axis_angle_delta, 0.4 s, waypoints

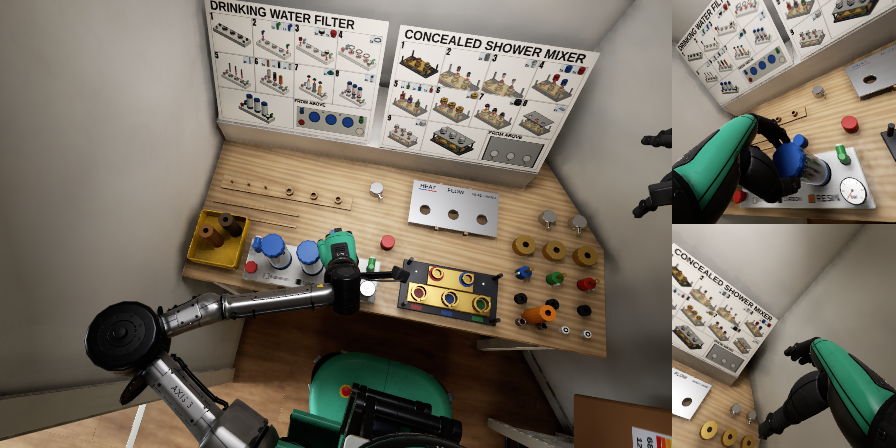R 584 -208 466, 21 0 -98, 98 0 21, 96, tips 15 -12 123, 21 106 124, 4 106 125, -13 107 122, -28 104 102. L 406 231 176, 0 -2 -100, -92 -39 1, 48, tips 14 -15 124, 24 -77 125, 6 -78 125, -10 -42 56, -22 -42 51. Base. Camera 204 191 1023, 30 9 -95, 25 -97 -1

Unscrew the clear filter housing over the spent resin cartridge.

right position: 0.1 0.0 0.0; rotation: 0.41 0.90 0.15 0.1
left position: 0.1 0.2 0.0; rotation: 0.02 0.01 1.00 54.1; gripper: 3.3; thumb: 0.5 -4.2 -1.3; index: -0.2 1.9 -0.4; middle: -0.1 2.0 -0.6; ring: 0.0 0.0 0.0; little: 0.1 0.1 0.1
base: 0.0 0.0 0.0
